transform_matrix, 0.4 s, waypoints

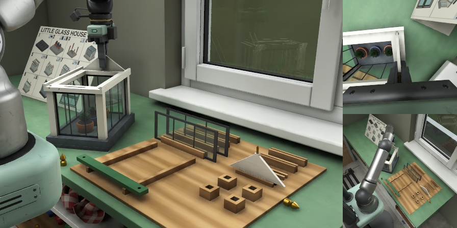R 558 426 975, 0 -1 -100, 83 56 0, 5. Camera -117 -582 1209, 66 68 -32, 72 -69 0
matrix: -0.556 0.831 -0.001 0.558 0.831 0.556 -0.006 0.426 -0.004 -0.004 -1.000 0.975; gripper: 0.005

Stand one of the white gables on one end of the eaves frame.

matrix: -0.558 0.830 0.000 0.558 0.830 0.558 -0.002 0.426 -0.001 0.000 -1.000 0.973; gripper: 0.016
